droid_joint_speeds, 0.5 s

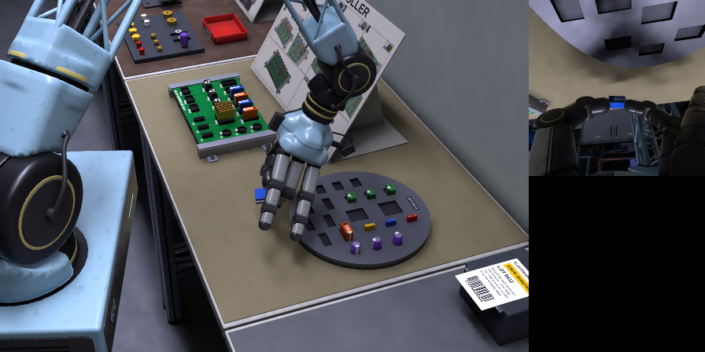R joints -59 44 -23 113 33 58 98, 385 359 61, -47 -11 -88, 9 -99 7, 21, tips 0 -23 158, 30 124 158, 0 22 160, -30 124 157. Torso joints 580. Camera 346 -684 919, 2 79 -62, 100 -3 0

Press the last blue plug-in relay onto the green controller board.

[-0.32, -0.15, -0.10, 0.20, -0.04, -0.50, 0.08, 0.96, 0.000, 0.000, 0.000, 0.000, 0.000, 0.000, 0.000, 0.000, 0.000, 0.000, 0.000, 0.000, -0.002]
